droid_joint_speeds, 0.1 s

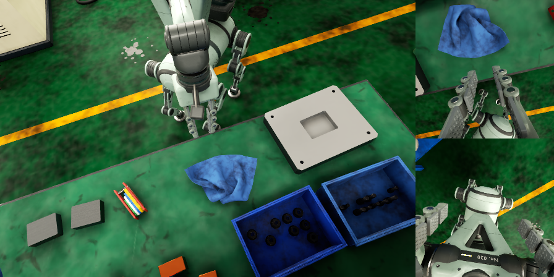R joints 146 17 -92 96 -35 98 -99, 332 28 1087, 0 0 -100, 0 -100 0, 116. L joints 132 -4 125 53 41 87 7, 653 418 1014, 13 5 -99, 69 -72 5, 30. Torso joints 228. Camera 897 611 1544, -37 -28 -89, -44 89 -9

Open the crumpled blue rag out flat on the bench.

[0.00, 0.02, 0.00, 0.02, 0.00, -0.01, 0.00, 0.00, -0.31, -0.08, -0.39, -0.20, 0.51, 0.04, -0.69, 0.75, 0.003]
